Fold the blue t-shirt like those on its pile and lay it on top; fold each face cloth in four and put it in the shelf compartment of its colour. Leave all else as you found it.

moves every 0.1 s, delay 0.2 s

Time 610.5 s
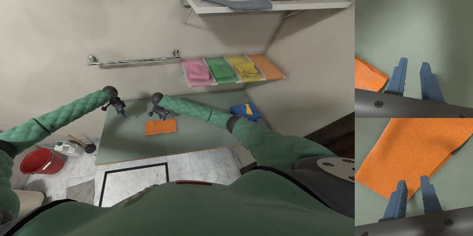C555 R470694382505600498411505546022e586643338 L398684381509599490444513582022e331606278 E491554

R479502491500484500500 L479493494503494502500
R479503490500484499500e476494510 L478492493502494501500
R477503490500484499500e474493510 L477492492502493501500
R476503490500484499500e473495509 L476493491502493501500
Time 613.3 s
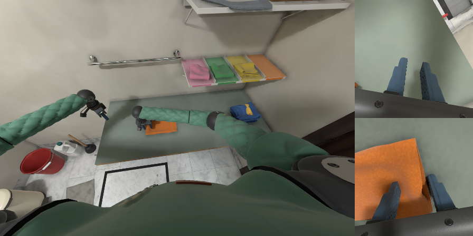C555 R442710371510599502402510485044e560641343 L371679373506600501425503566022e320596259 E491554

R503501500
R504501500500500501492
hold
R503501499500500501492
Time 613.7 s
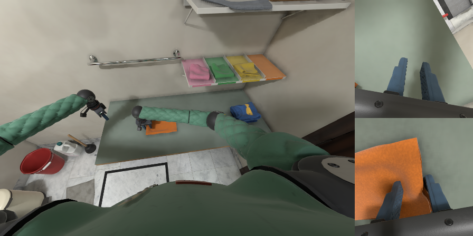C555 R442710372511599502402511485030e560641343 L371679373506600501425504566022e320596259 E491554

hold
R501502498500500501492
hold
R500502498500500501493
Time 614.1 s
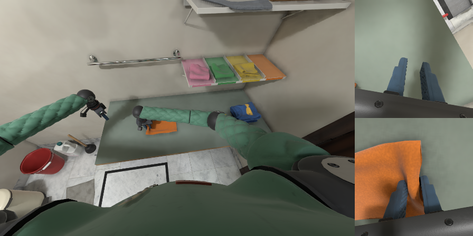C555 R443710372510599502402511485016e560641343 L371679373506600501425504566022e320596259 E491554

hold
R499502498
hold
R499500498500500500493
R501494498500500498500
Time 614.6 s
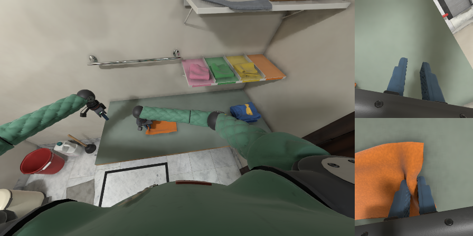C555 R443710372511599502402511485013e560641343 L371679373505600501425503566022e320596259 E491554

R503486498500500496494
R505480498501500496494
R506478499501500496495
R509479501501500497500
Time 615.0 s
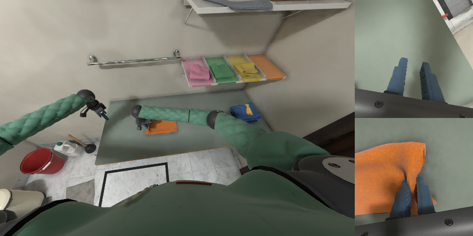C555 R444707371515599502402515485010e560640344 L371679373506600501425504566022e320596259 E491554

R509480501500500497500
R506487501
R502495500500500499500
R501499499
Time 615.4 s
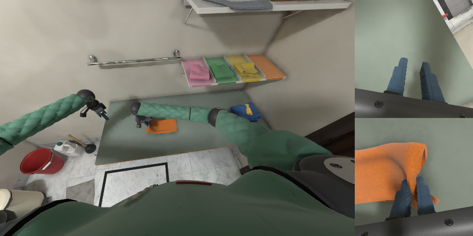C555 R447699372520598503403520485010e561637347 L371679373505600501425503566022e320596259 E491554

hold
hold
hold
R505492500500500502500
R510485500499500505500e514496503
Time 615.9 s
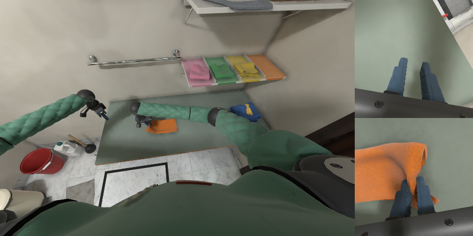C555 R447699372520598503403520485010e561637347 L372679373506600501425504566022e320596259 E491554

R517480502499500509500
R521479503498500510500
R525481504498500510500
R528484503498500509500
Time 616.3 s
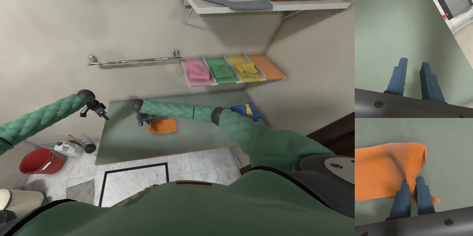C555 R451694372513599503402514485010e568636347 L372679373506600501425504566022e320596259 E491554

R530489504499500508500
R531493505499500508500
R532497504499500508500e537498492
R533499503499500508500
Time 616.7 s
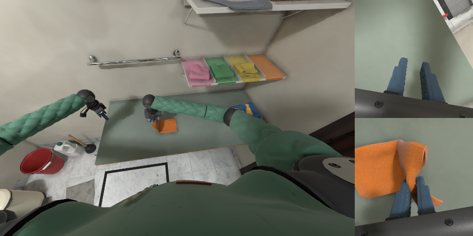C555 R463687375499600500401499484010e589636344 L371679373506600501425503566022e320596259 E491554

R533502503499500508500
R531506503498500508500
R529510503498500508500
R528514504499500508500
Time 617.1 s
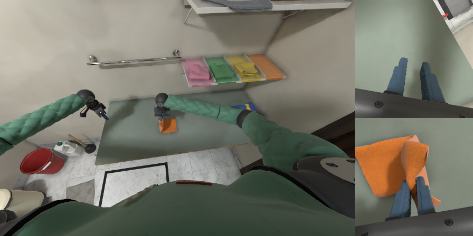C555 R474688376489599499402489485010e602635340 L371679373506600501425504566022e320596259 E491554

R527518503499500508500
R524520503499500508500
R519521502499500508500
R514520501499500508500
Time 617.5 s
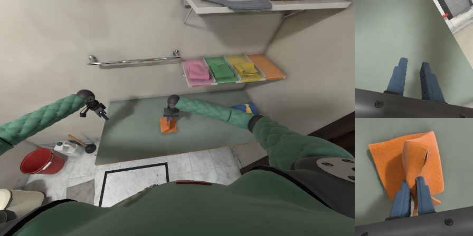C555 R485694378478597496404477485010e615637333 L371679373506600501425504566022e319596259 E491554

R510518500500500506500e507504491
R506513500500500504500
R503507499
R502501499500500501500
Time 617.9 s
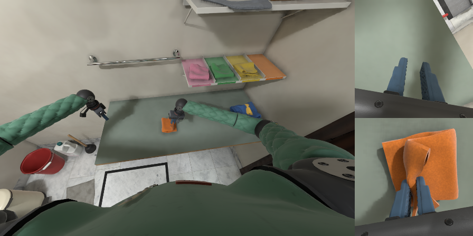C555 R491702379468595495407468485010e622638326 L371679373506600501425503566022e319596259 E491554

hold
hold
R501499499500500500515
hold
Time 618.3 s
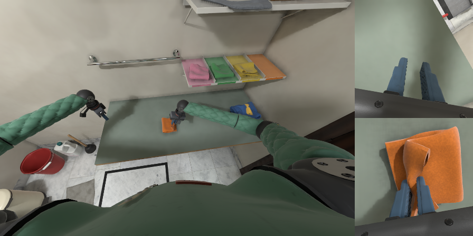C555 R492704379466594495407466485010e623639325 L371679373506600501425504566022e319596259 E491554

hold
hold
hold
hold
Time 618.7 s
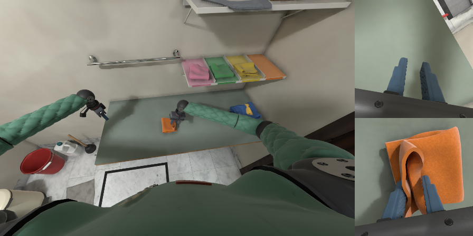C555 R492704379466594495407466485025e623639325 L371679373506600501425504566022e319596259 E491554

hold
R506496500
R512492501
R518485502500500497500
R519480501501500493500
R511479501502500491500
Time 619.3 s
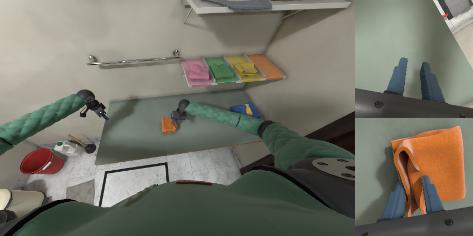C555 R495703379467594495407466485025e625638325 L371679373506600501425504566022e319596259 E491554

R502481500502500491500
R496484499501500492500
R495487498500500494500
R497492498500500496500
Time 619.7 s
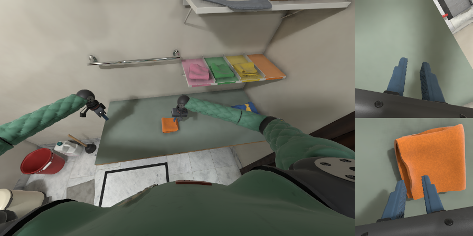C555 R498694380479598497403479485025e625633330 L370679373506600501425504566022e319596259 E491554

hold
R501499498
hold
hold
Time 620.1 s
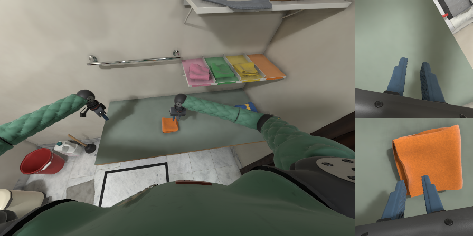C555 R497692380483599497403483485025e623633331 L371679373506600501425504566022e319596259 E491554

hold
R499504500500500500537
R498509500
R499515499500500499500
R501519500
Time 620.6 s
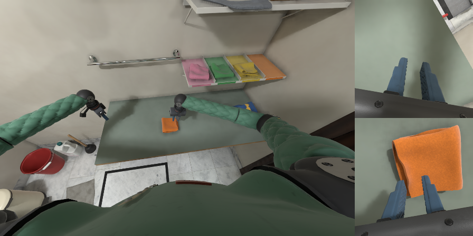C555 R496694380483599497403483485035e622634331 L371679373506600501425504566022e319596259 E491554

R501522500e492505500
R501521499
R501519499501500500500
R500518499
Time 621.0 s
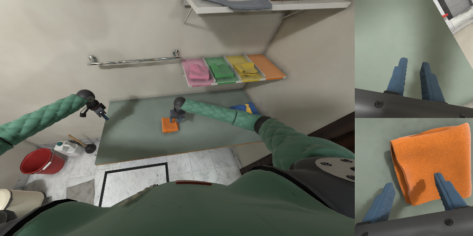C555 R496702380484599497402484485062e620636330 L371679373506600501425503566022e319596259 E491554

R501513499
R501508499
R502504499
hold
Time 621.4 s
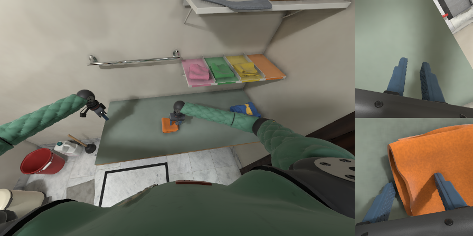C555 R496709380484599498402484485063e619638329 L371679373506600501425504566022e319596259 E491554

hold
R499502499500500499460
R497503499500500499460
R496503499500500500460
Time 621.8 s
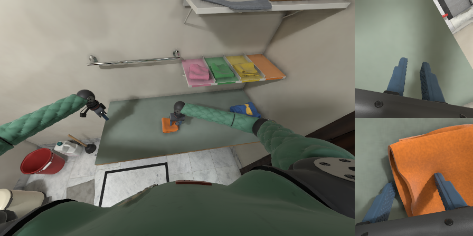C555 R496709380484599498403484485063e619638329 L371679373506600501425503566022e319596259 E491554

R496502499500500500460
R500502499500500499490
R502503499500500499490
R502503500500500499490
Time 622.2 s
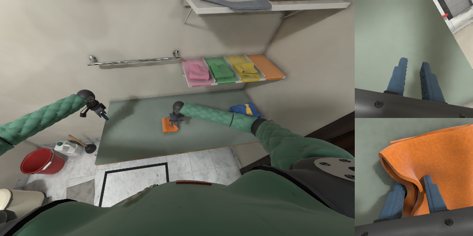C555 R494709380483599498403483485025e618638330 L371679374506600501425504566022e320596259 E491554

R502501499500500499490
R503500500500500499491
R502498500500500499491
R502495499501500499491
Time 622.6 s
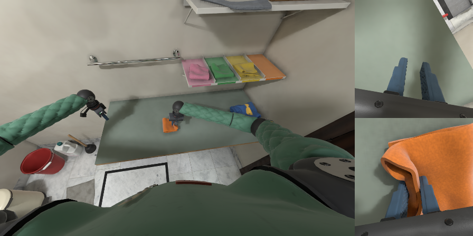C555 R494709380483599497403483485018e618638330 L371679374505600501425503566022e319596259 E491554

R500491498501500499493
R499487498500500500494
R498485498500500500495
R499489499500500500495
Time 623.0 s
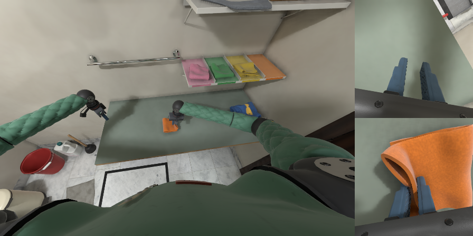C555 R494706380484599498403484485009e618637330 L371679373506600501425504566022e319596259 E491554

hold
hold
hold
hold
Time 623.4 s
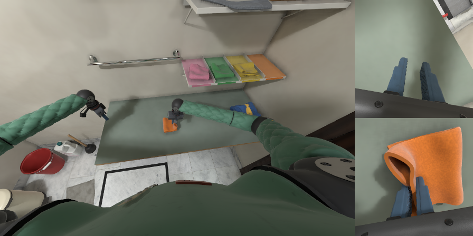C555 R493703379484599497402484485008e618637331 L371679373506600501425504566022e319596259 E491554

hold
R498491499501500498500
R495482498501500495500
R491473498502501493500e482492519
R488469498502503493500
R487470497503505494500
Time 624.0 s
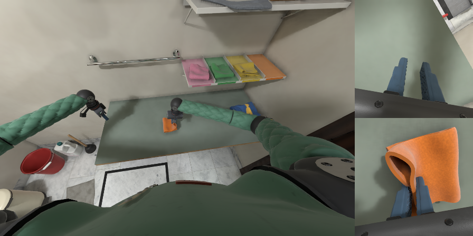C555 R491698379488599499402488485008e615635334 L371679373505600501425503566022e319596259 E491554

R488473496503506496500
R491478497503506498500
R494483498502505499500
R497491499
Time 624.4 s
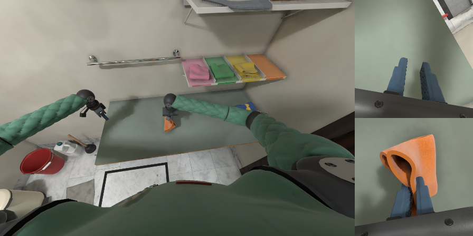C555 R486687378496600503400496492008e609633339 L371679373506600501425504566022e320596259 E491554

R499497499501501499500
hold
R501499499
hold
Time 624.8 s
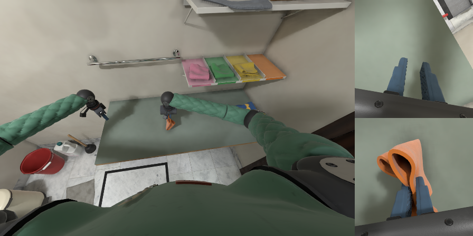C555 R484684378497600505400497495008e608633340 L371679373505600501425503566022e319596259 E491554

hold
hold
hold
hold
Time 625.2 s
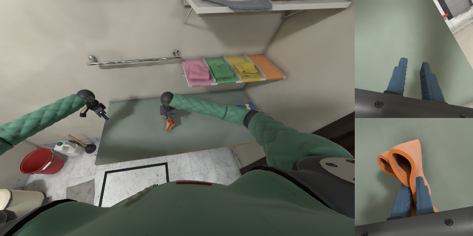C555 R485684378497600505400497495008e608633339 L371679373506600501425504566022e319596259 E491554

hold
hold
hold
hold
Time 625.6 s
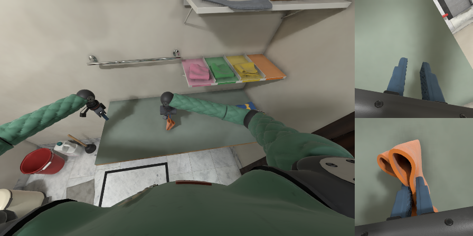C555 R485684378497600505400497495008e608633340 L371679373506600501425504566022e319596259 E491554

hold
hold
hold
hold
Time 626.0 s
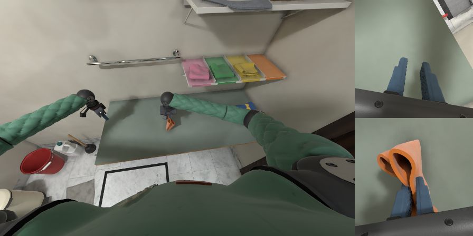C555 R485684378497600505400497495008e608633339 L371679373506600501425504566022e319596259 E491554

hold
hold
hold
hold
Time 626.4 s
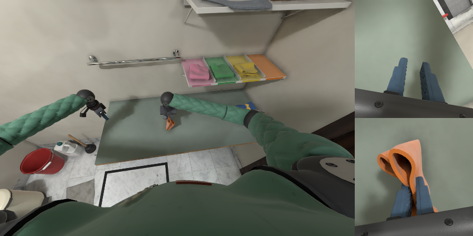C555 R485684378497600505400497495008e608633339 L371679373506600501425504566022e319596259 E491554

hold
R499495499501504501500
R498491499503508502500
R496488498504512502500
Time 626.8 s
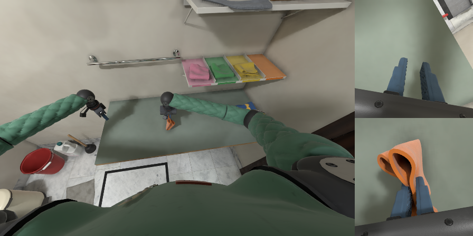C555 R485684378497600505400497495008e608633339 L371679373506600501425504566022e319596259 E491554

R496486498505514502500
R495485498505515503500e494503500
R496485498506515503500
R497484499506515503500
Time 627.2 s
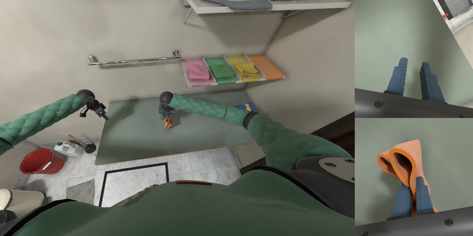C555 R483679378495599512401494512008e607635338 L371679373506600501425504566022e319596259 E491554

R498484499505515503500
R498484499505515503500
R498484500506515503500
R498483500506515504500
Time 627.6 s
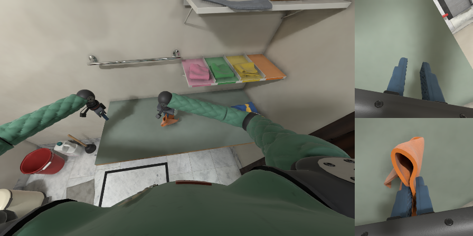C555 R481673378495598520406488532008e605638337 L371679373506600501425504566022e319596259 E491554

R498483501506514505500
R498484501507513506500
R498484501507513507500
R499484501507514507500e497505497
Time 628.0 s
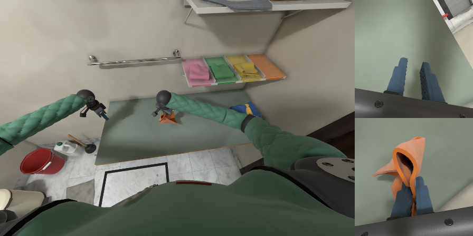C555 R480667378494595529415479549008e604641335 L371679373506600501425504566022e320596259 E491554

R500484501507513507500
R499483501507513507500
R499483501507513507500
R499481501507513508500
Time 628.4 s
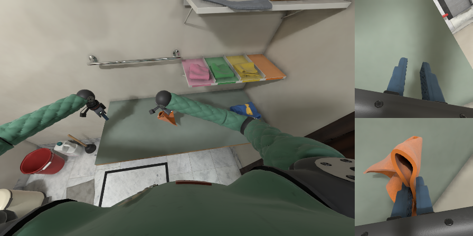C555 R479661379491591540429466561008e603643333 L371679373506600501425504566022e319596259 E491554

R500480501507513508500
R501478501507513507500
R502477501508513507500e492504499
R502476502509511508500e495502499
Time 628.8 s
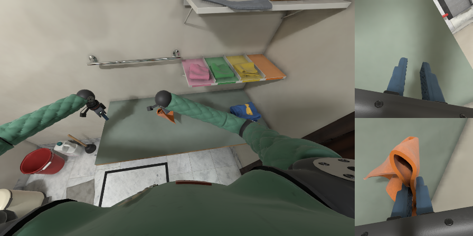C555 R478654379490587549443455569008e602645331 L371679373506600501425504566022e320596259 E491554

R502474503510510509500e497502499
R502471504510509510500e497503499
R502468505510509510500e496502501
R503466506511509510500e496500502
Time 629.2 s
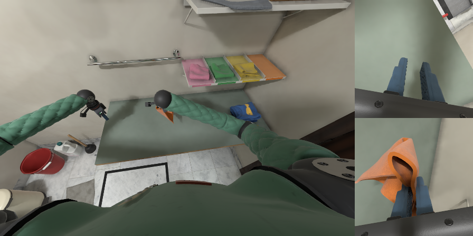C555 R479643381489578562462440570008e600647330 L371679373506600501425504566022e320596259 E491554

R504464506511508510500e496499502
R506463506511508510500e497499503
R508462506511507509500e498497504
R511459507511505506500e501493507
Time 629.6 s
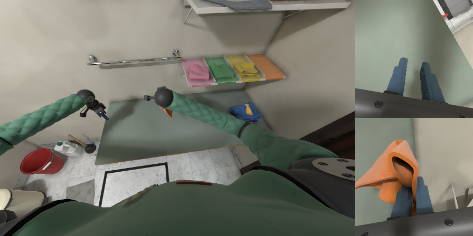C555 R479631383487568572478427565008e600647330 L371679373506600501425504566022e320596259 E491554

R513457507511502504500e505488510
R517453507511501503500e509485512
R519451507511501503500e512483513
R521450508511501503500e513481512
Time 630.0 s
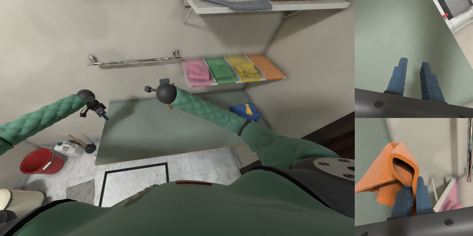C555 R484613387486554583490416553008e602643334 L371679373506600501425504566022e320596259 E491554

R522452508511501503500e516482510
R525457509512501503500e520484506
R527461508511500503500e524485501
R530468509509500502500e528485498
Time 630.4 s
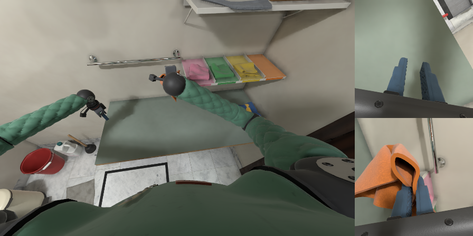C555 R491596390485542589493409542008e607637337 L371679373506600501425504566022e319596259 E491554

R532474509506500501500e529485496
R535479510e531486493
R538481511502500501500e534484490
R539486510e537485486
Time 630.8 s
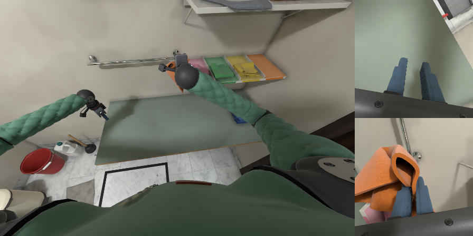C555 R502582394485531594496405531008e618630337 L371679373506600501425504566022e319596259 E491554

R538490508e536486484
R531492506502500500500e528489485
R524494505e521492488
R513498503e510497493
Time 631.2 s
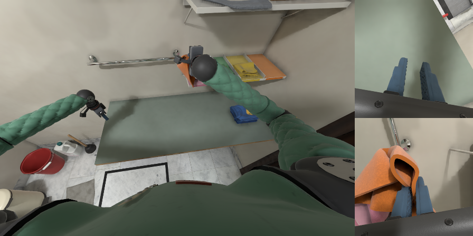C555 R517577398484530594496405530008e633623331 L371679373505600501425504566022e319596259 E491554

Re502499498
hold
hold
hold
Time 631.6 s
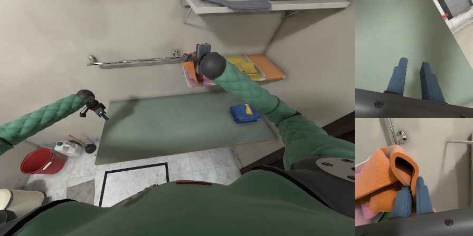C555 R523576400484529594496404528008e640621328 L370679373506600501425503566022e319596259 E491554

hold
hold
hold
hold
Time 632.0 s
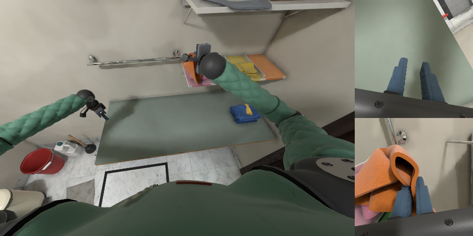C555 R523576400484529594496404528008e640621328 L370679373506600501425504566022e319596259 E491554

hold
hold
hold
Re494507499
